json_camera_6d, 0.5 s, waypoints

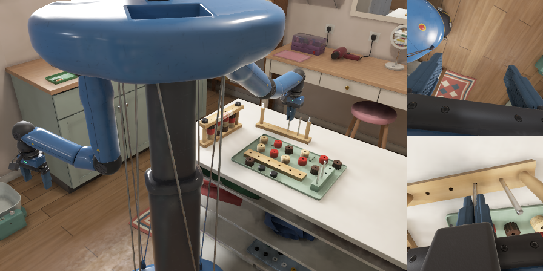R 437 -91 1833, -2 86 52, 81 32 -49, 7. L -638 177 1397, -2 85 52, -90 -23 36, 94. Base. Camera 1768, 2 -85 -52
{"right": {"position": [0.437, -0.091, 1.833], "rotation": [0.583, -0.410, 0.702, 0.813, 0.317, -0.489], "gripper": 0.007}, "left": {"position": [-0.638, 0.177, 1.397], "rotation": [-0.426, 0.465, -0.776, -0.905, -0.234, 0.356], "gripper": 0.094}, "base": [0.000, 0.000, 0.000]}

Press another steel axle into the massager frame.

{"right": {"position": [0.437, -0.087, 1.836], "rotation": [0.583, -0.410, 0.702, 0.812, 0.317, -0.489], "gripper": 0.000}, "left": {"position": [-0.638, 0.177, 1.397], "rotation": [-0.426, 0.465, -0.776, -0.905, -0.234, 0.356], "gripper": 0.094}, "base": [0.000, 0.000, 0.000]}
